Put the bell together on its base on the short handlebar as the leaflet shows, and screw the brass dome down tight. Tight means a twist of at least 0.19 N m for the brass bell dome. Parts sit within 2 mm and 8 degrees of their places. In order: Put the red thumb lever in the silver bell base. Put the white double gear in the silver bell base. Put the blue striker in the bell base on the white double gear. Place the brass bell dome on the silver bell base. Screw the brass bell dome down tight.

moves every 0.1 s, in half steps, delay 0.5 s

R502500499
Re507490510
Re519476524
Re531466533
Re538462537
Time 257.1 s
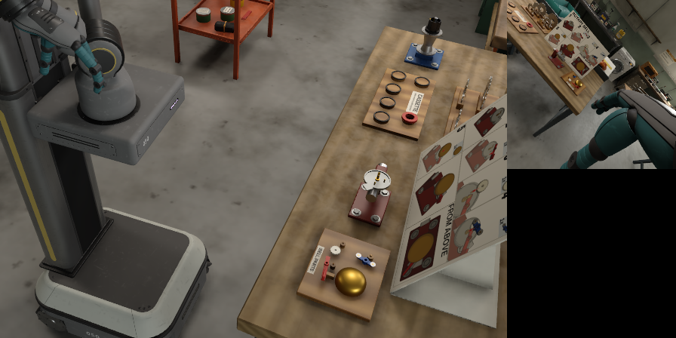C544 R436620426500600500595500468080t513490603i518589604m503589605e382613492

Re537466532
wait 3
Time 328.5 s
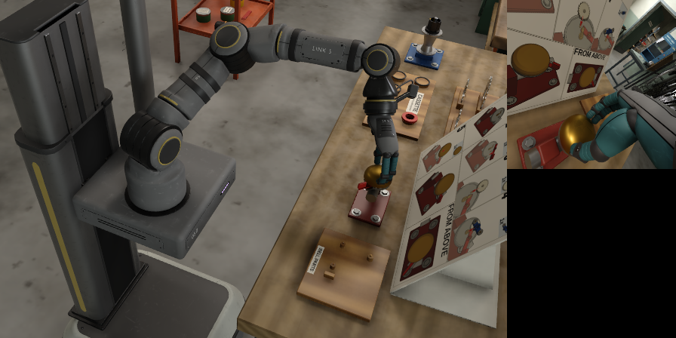C544 R574685450500600500498500400042t513512605i517566605m504567606e497651503

R496498498500356500500
R496502498500354500500t500499500
R498504497499352498500
R498506497500352500500e430394343
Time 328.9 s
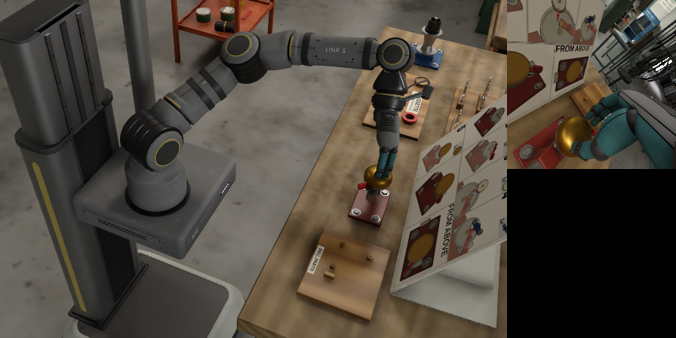C544 R574682450500600501493501400036t513514605i517564606m504563606e503654499

R499502498502352499500
R499496498501354497500
R501488497501352494500
R501490497502352496500e583528455
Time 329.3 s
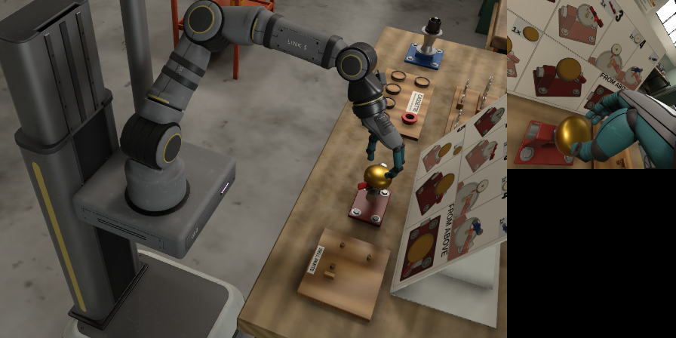C544 R573682450499600501571502430039t513513605i517565606m504565606e484638500

R502494496503350498500e611550463
R502498496504352500500
R500506496504370500500
R497522495504416500500
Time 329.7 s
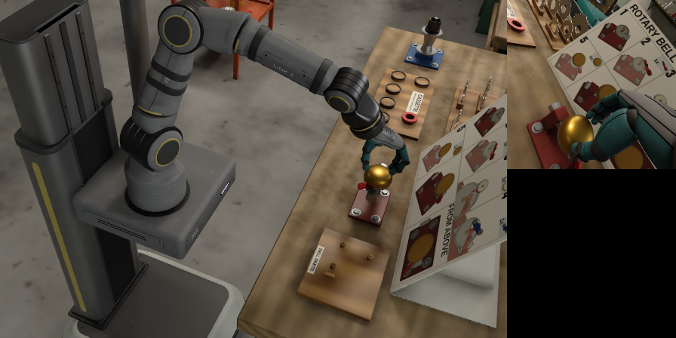C544 R573683450497600499599503511040t513513605i517565606m504566606e476623475

R498530497504480500500
R499524498503554501500e464474525
R500510500500608500500e420444546
R499508498500638500500e394436550
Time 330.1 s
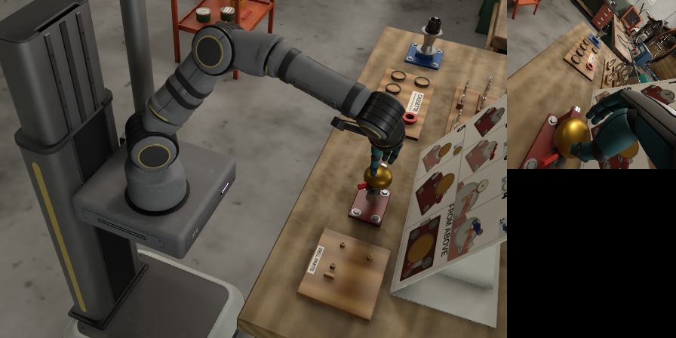C544 R573681450499600498554502584040t513513605i517565606m504566606e492630467

R498508497500646500500m499499500e389442541
R498508497500646500500e403460537
R498510497501644502500t501502500e432482554
R500510496500644500500e473514600
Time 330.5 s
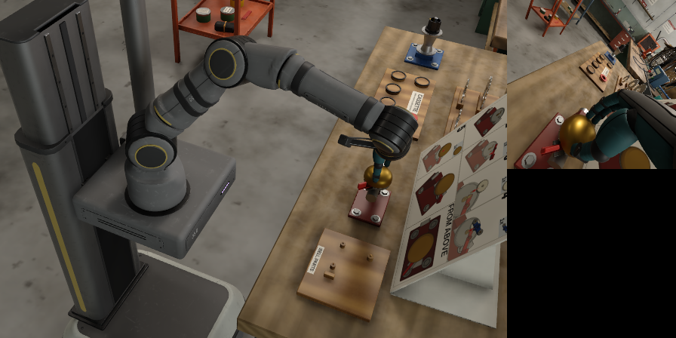C544 R573685450500600500549500587041t512512605i518566605m504567605e498634464

R501508497500646500500e514556650
R501506497497648499500m500496501e547598673
R499504498498650501500i501497500
R499504498500650500500m500496501
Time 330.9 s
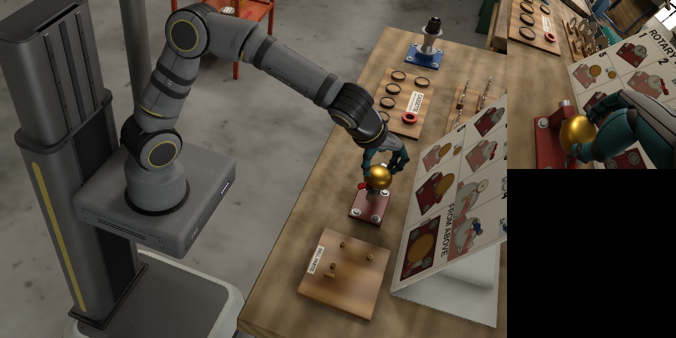C544 R573685450499600500598501519043t512512605i518567606m503568605e480624472

R501506497500650500500i500497499m500495500
R501506497498650501500
R499508498498634501500
R497508499498590501500i500498500
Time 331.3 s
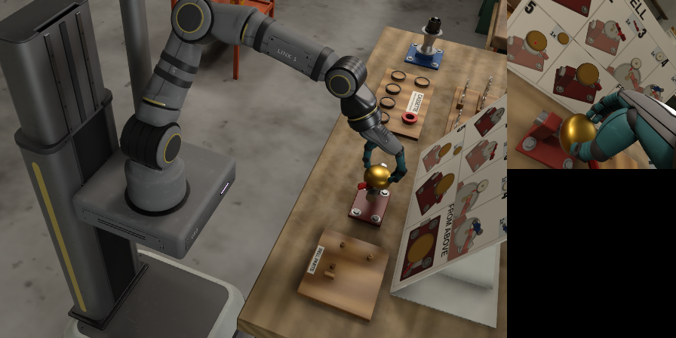C544 R574685450500600501578500437042t513512605i518567606m503568605e479631493

Rm500495499
hold
Rt499503499i499498500
hold
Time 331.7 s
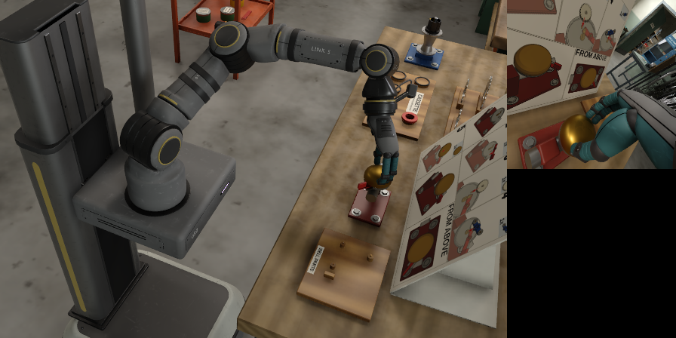C544 R574685450500600500500500400041t513512605i518566605m503567606e496652504

R500504500t499498500i499503501m499500500
R500500500t499491500i499510500m499507500
R500496500502488499500t499488500i499513500m499510500
R500498500502448499500m499512500e459482540
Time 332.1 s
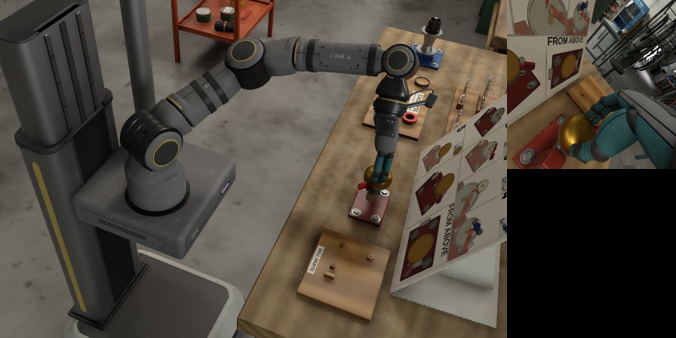C544 R574685449500600499472499404041t513512604i518566605m504566605e505657497

R498500501502404499500t500496500i501504500m500507500
R497502499500376500500i501500500m500502500
R496502498500368500500
R498506497499366498500i500499500
R499508498499364498500
R497514499500364500500e429386372
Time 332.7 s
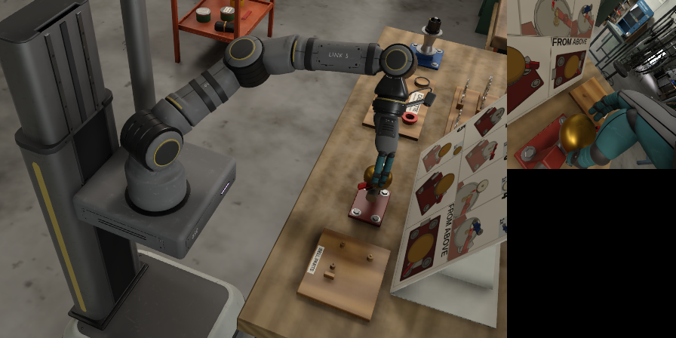C544 R574685450500600500482500402062t512502604i517578605m503575605e503656499

R499512498499378498500
R499504498501420497500
R501496497500462496500
hold
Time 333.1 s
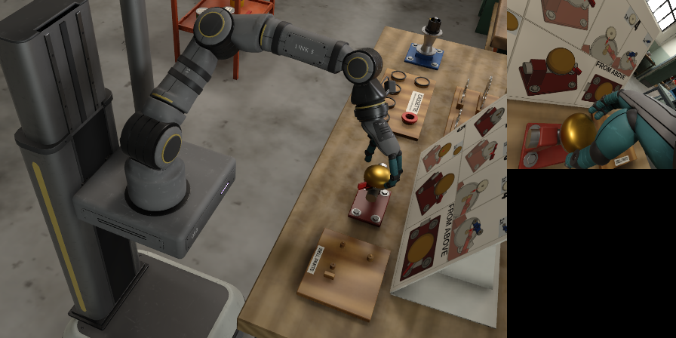C544 R574686450499600501555501416064t512501604i518578605m503578605e486641503

hold
hold
Rt500505500i500496500m501496500
R500502500t500510500i500491500m501490500
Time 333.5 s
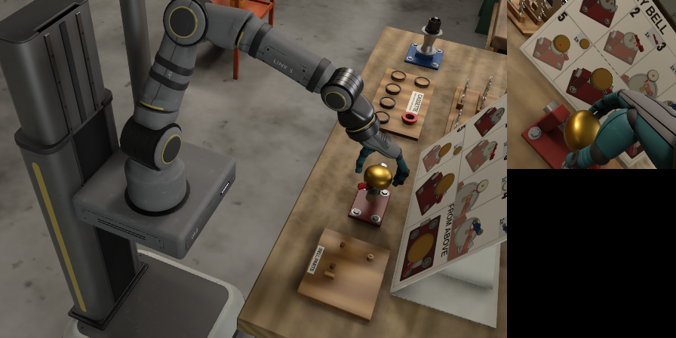C544 R573688450499600500596501474064t512501604i518577605m503577605e476625482

Rt500513500i500488500m500488500
R500502500501506502500t500502500i500499500m499500500
R499502498501534502500t501507500i500496500m500499500
R499502498501566502500t501516499i500491500m501496499
R500500500500590500500t502520498i499486499m501493499
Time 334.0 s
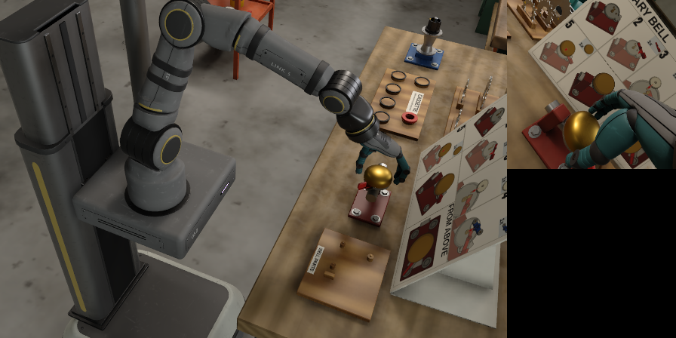C544 R573688450500600500598500478062t512502604i518577605m503577605e476624480

R501500497499600498500
R501500497497602499500t505521497i498484498m500490498e558602603
R500500496497604499500t507521497
R501500497500604500500t509521497m499490499
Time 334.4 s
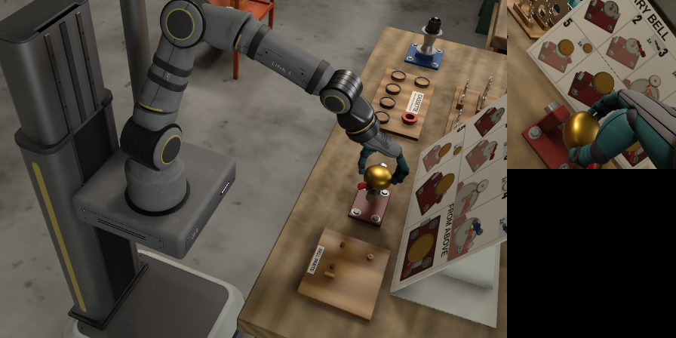C544 R573688450500600500596501473053t512507604i518573605m503573605e476625482

R501500497500604500500t511521497m499491499
R501502497500604500500t514521497
R502504499500598500500t518521497
R506504501500568500500t521521497m500495499
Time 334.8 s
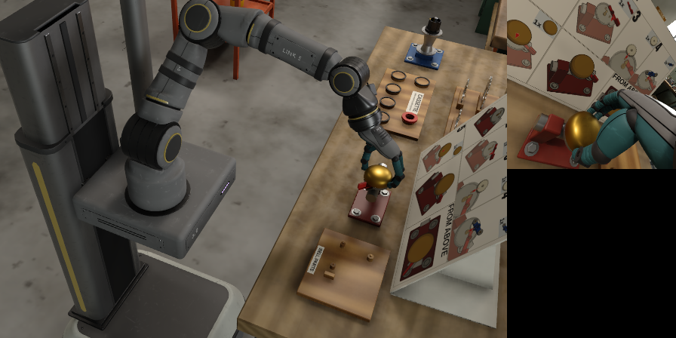C544 R574688450500600501567501426050t508509604i519572605m504573605e483638501

R507504500500536500500
Rt514517499i498487499
hold
hold
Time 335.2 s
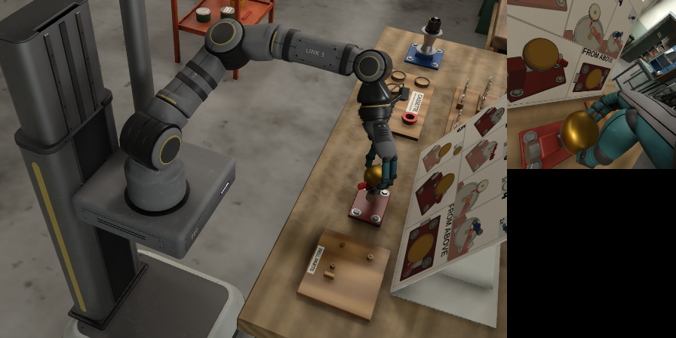C544 R573687449500600500512500401046t501511603i519570605m503569605e496652505

Rt512512500i499490499
R510496501502498499500t505504501i500497500m500499500
R510476501502478499500t501499500i500501500m500501500
R507452500502454499500t501498500i500501500m500501500e469468510
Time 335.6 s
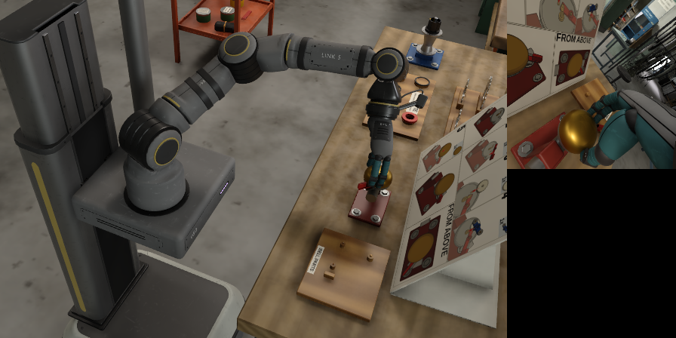C544 R572688450500600499483499402042t498514602i519570605m503568604e502657501

R498434497501430502500t502497500i500501500m501501500
R482428490500418500500t505492501i500505500m500505500
R467430485500412500500t509487502i500510500m500511500
R457438480500410500500t511487502i500510500m500511500
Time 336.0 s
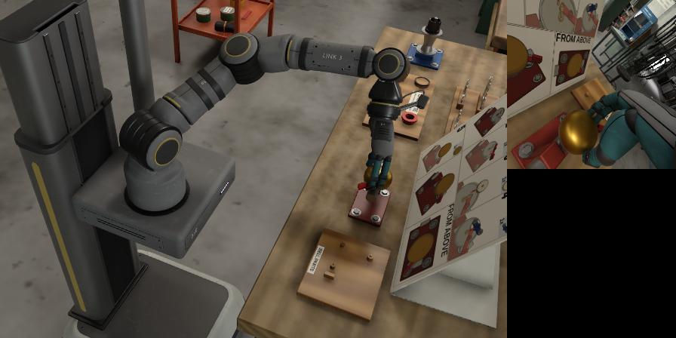C544 R573688449500600499482499402042t496514602i518571605m503568605e502657501

R446446475500408500500t509491501i499506500m500507500
R442454472500410500500t507495500i499500500e390412446
R444458474500414500500t504498500
R449464475498422501500i500499500
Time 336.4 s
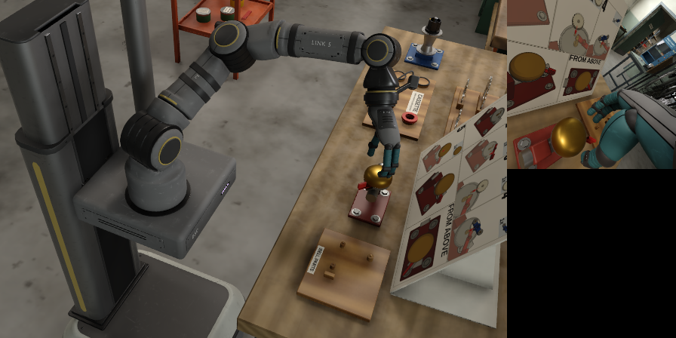C544 R573678449500600500517500401048t498511602i518573605m503570605e495649503

R467478481499448503500
R484492489501474502500
hold
hold
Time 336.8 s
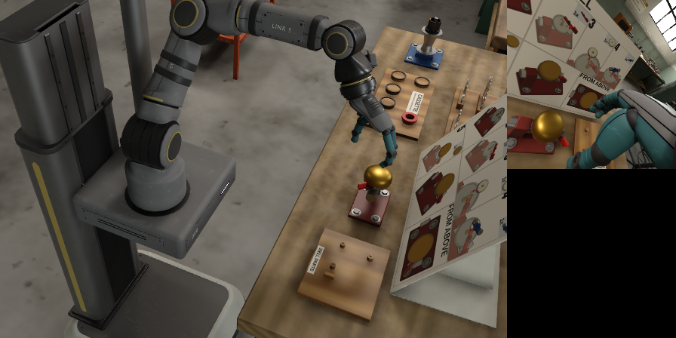C544 R564668446501600500566500425070t510499604i518582605m503581605e475632498

hold
R501498497t501500500
hold
hold
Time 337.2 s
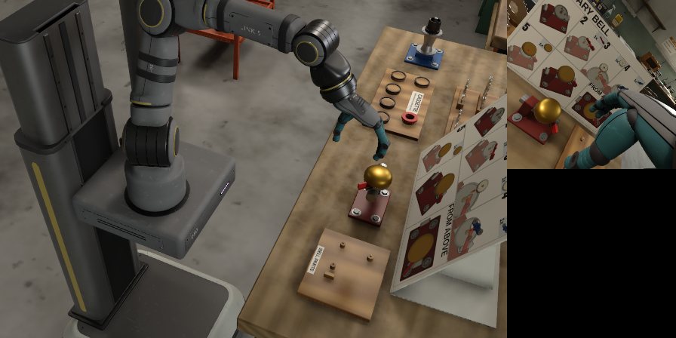C544 R557663443500600500588500453070t512498604i518581605m503581605e464624489

hold
hold
hold
hold
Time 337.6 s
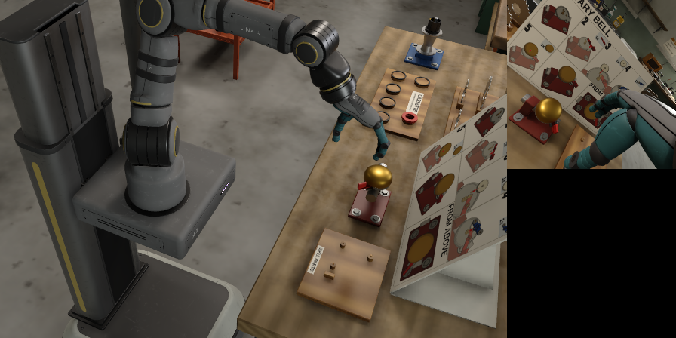C544 R557663443500600500589500454070t512498604i518581605m503581605e464624488

hold
hold
hold
hold
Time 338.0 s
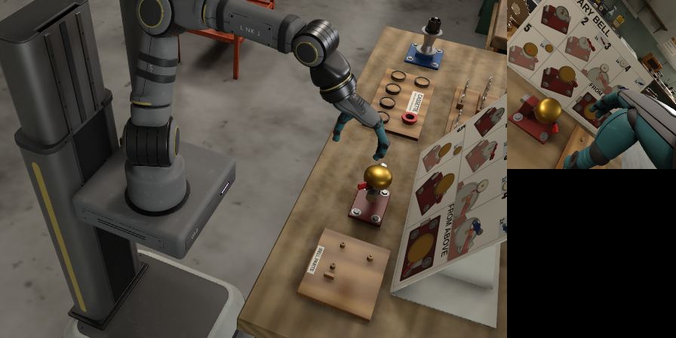C544 R557663443500600500589500454070t513498604i518581605m503581605e464624488

done
